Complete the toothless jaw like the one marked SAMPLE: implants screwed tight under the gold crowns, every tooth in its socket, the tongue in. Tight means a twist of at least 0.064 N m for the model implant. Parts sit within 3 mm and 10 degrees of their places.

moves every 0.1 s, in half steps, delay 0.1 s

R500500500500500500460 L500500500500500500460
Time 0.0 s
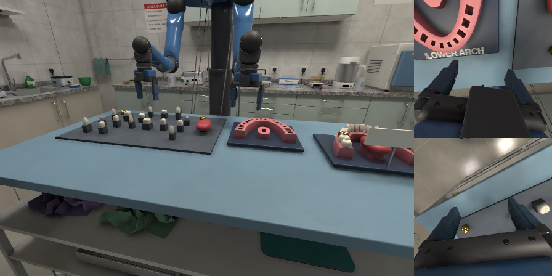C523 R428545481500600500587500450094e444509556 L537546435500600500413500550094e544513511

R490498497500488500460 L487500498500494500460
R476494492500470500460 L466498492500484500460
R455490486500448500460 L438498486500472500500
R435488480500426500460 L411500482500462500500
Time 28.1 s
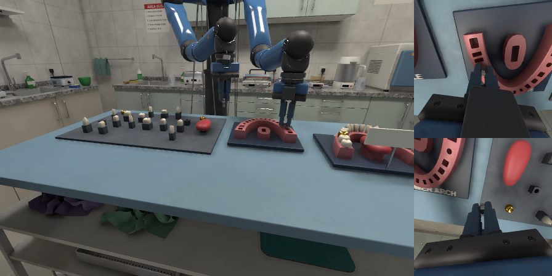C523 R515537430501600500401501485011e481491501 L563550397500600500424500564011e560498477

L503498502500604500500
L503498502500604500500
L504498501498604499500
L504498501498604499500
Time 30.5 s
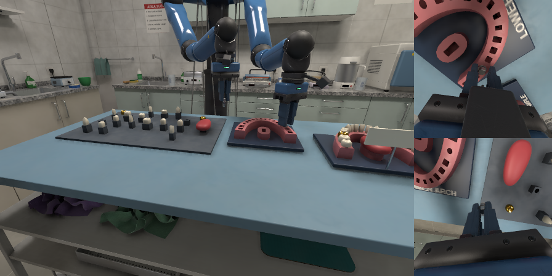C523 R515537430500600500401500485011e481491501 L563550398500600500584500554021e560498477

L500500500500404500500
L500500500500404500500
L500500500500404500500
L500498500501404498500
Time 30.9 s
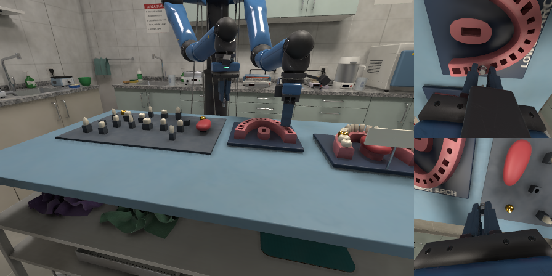C523 R515537430500600500401500485011e481491501 L563550398500600500526500596021e560498477

L499498502501404498500
L499498502500404500500
L502500501500404500500
L502500501500404500500
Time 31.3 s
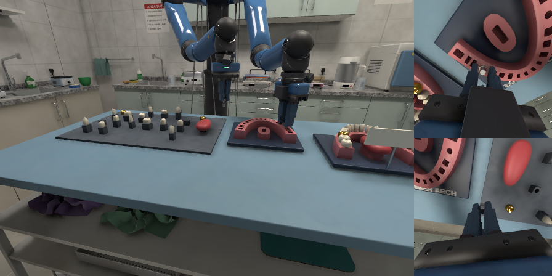C523 R515537430500600500401500485011e481491501 L563550398500600500446500584021e560498477

L500500500500406500500
L500500500500406500500
L500498500500404500500
L500498500500404500500
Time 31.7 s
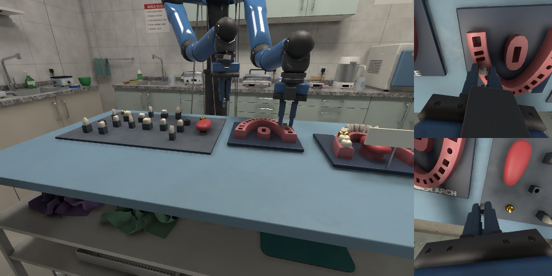C523 R515537430500600500401500485011e481491501 L563550398500600500406500535021e560498477

L499498502500410500500
L499500502500444500500
hold
hold
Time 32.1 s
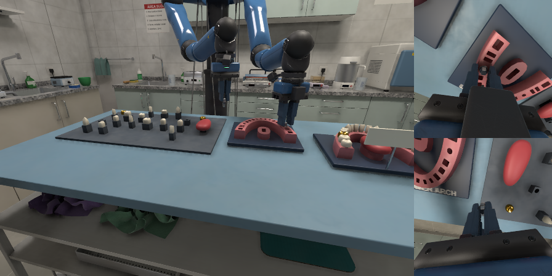C523 R515537430500600500401500485011e481491501 L563550398500600500403500475021e560498477

L500498500500500500479
hold
hold
hold
hold
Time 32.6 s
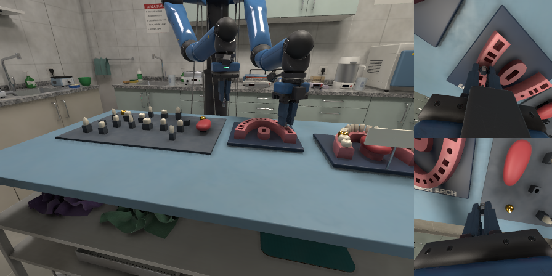C523 R515537430500600500401500485011e481491501 L563550397500600500403500474012e560498477

hold
hold
hold
L502500501500544500500
L502500501500588500500
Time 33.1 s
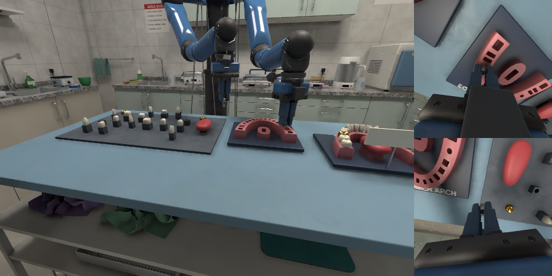C523 R515537430500600500401500485011e481491501 L563550397500600500401500487011e560498477

L502500501500600500500
L502500501500600500500
L502500501500600500500
L502500501500600500500
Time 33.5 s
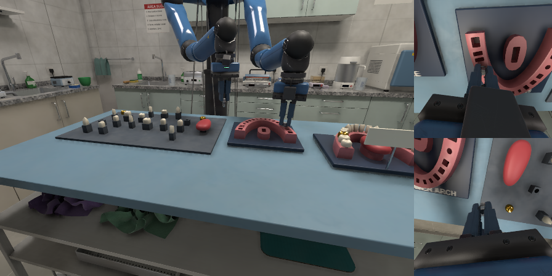C523 R515537430500600500401500485011e481491501 L563550397500600500415500552011e560498477

L502500501500602500500
L502500501500602500500
L503500502500600500500
L503500502500600500500
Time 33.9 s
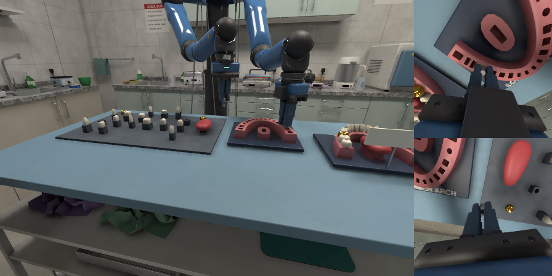C523 R515537430500600500401500485011e481491501 L563550397500600500486500599011e560498477

L502500501500600500500
L502500501500598500500
L502500501500582500500
L502500501500564500500
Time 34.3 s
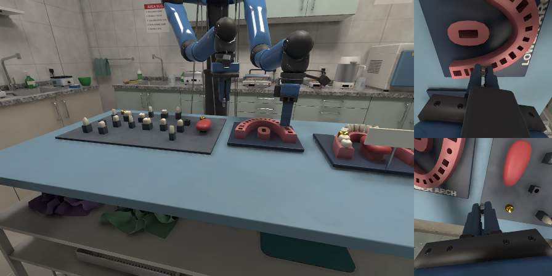C523 R515537430500600500401500485011e481491501 L563550397500600500554500584011e560498477

L502500501500556500500
L503500502500554500500
L503500502500554500500
L502500501500552500500
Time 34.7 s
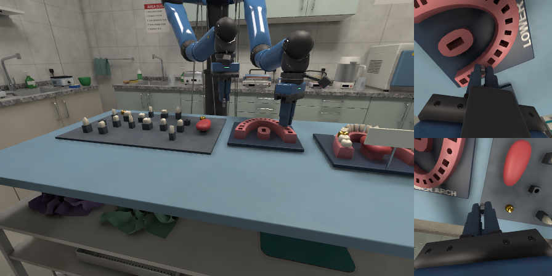C523 R515537430500600500401500485011e481491501 L563551397500600500583500555012e560498477

L500500503500534500500
hold
hold
L502498504500500500514
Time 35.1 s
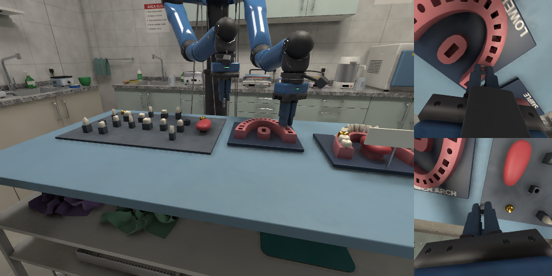C523 R515537430500600500401500485011e481491501 L563551397500600500591500542013e560498477

L502498504500500500510
hold
hold
hold
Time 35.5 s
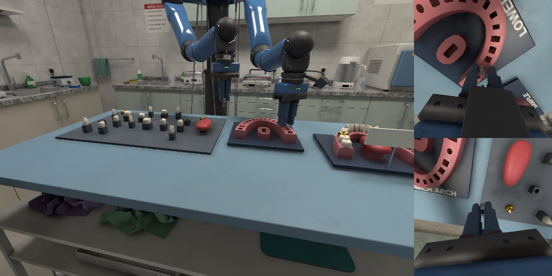C523 R515537430500600500401500485011e481491501 L563550398500600500591500542023e560498478

hold
hold
hold
hold
